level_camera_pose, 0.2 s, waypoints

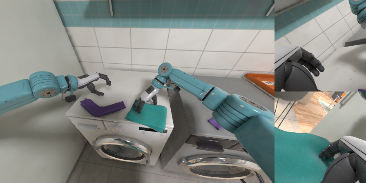R 53 402 334, -1 100 0, -89 -1 -46, 96, tips 15 -12 123, 20 96 126, 3 107 125. L -168 296 375, 39 87 30, -45 47 -76, 46, tips 15 -16 124, 21 -77 125, 4 -78 125. Base. Head 9 40. Camera 429, 0 65 76, 100 0 0
R513601333499600500411499454096t500500500i500500500m500500500 L458574344539587530455547424046t500500500i500500500m500500500 B500500500 E500500

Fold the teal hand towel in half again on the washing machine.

R513601332500600500413500451096i501499500m500502500
